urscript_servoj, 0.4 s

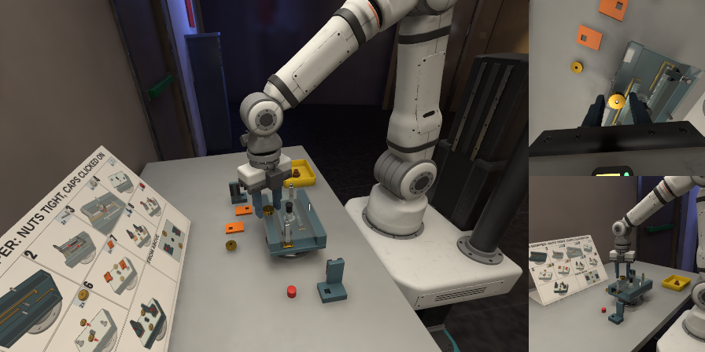R joints -7 2 125 0 53 -108, 429 48 113, -1 0 -100, -91 -42 0, 39. Torso joints 380. Base. Camera 481 508 474, -9 -86 -51, -99 14 -6
servoj([-0.1296, 0.0413, 2.1734, 0.0026, 0.9323, -1.8811])
rq_move(164)
set_torso([0.380])
set_base([0.000, 0.000, 0.0000])

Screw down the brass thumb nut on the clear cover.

servoj([-0.1299, 0.0421, 2.1731, 0.0019, 0.9322, -1.9939])
rq_move(255)
